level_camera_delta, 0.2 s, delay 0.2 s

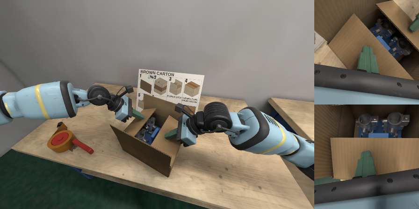R 46 394 244, -63 76 15, 24 0 97, 0. L -77 381 342, 66 73 14, 18 2 -98, 0. Base. Head 0 41. Camera 1331, 0 66 75, 100 0 0

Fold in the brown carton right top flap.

R495526503498503497501 L483483509500500501500 B500500500
